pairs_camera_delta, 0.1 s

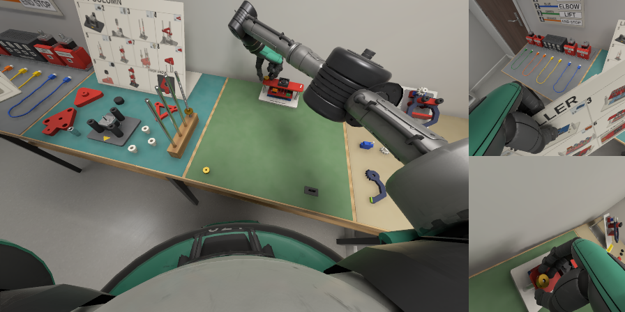R 126 -310 608, 4 47 88, 96 -26 9, 23, tips 14 27 124, 24 65 126, 6 65 125, -10 43 56, -22 42 51. L -653 -157 70, 25 38 89, 68 59 -45, 0, tips 15 -35 124, 21 -48 125, 4 -47 123, -12 -45 120, -27 -48 109. Base. Head -6 56. Camera 1313, 1 -49 -87

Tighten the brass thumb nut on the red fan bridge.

R: position x=+0 y=+0 z=+0 grip=+8 thumb thumb_x=+0 thumb_y=-3 thumb_z=+0 index index_x=+0 index_y=+6 index_z=+0 middle middle_x=+0 middle_y=+5 middle_z=+0 ring ring_x=+0 ring_y=-2 ring_z=+6 little little_x=+1 little_y=-2 little_z=+4 | L: position x=+1 y=+0 z=-1 rotation rx=+0.1 ry=+0.0 rz=+0.0 grip=+1 thumb thumb_x=+1 thumb_y=-25 thumb_z=-10 index index_x=-2 index_y=+17 index_z=-8 middle middle_x=+1 middle_y=+3 middle_z=-2 ring ring_x=+1 ring_y=+4 ring_z=-2 little little_x=+0 little_y=+0 little_z=+0 | base forward=+0 left=+0 turn_left=+0.0
